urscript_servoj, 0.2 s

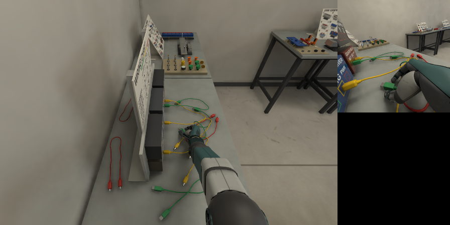R joints -91 60 76 -14 62, 6 784 15, -54 52 -66, 69 72 0, 16, tips 15 25 124, 15 68 125, 7 44 74. Torso joints 598. Base. Head 92 46. Camera -62 254 701, -2 70 -72, 100 3 0
servoj([-1.5932, 1.0479, 1.3188, -0.2417, 1.0825])
rq_move(212)
set_thumb([0.015, 0.025, 0.124])
set_index([0.015, 0.068, 0.125])
set_middle([0.007, 0.044, 0.074])
set_torso([0.598])
set_base([0.000, 0.000, 0.0000])
set_head([1.6001, 0.7993])

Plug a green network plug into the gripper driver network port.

servoj([-1.5934, 1.0505, 1.3199, -0.2450, 1.0826])
set_thumb([0.015, 0.024, 0.124])
set_middle([0.007, 0.044, 0.075])
set_base([0.000, 0.000, -0.0006])
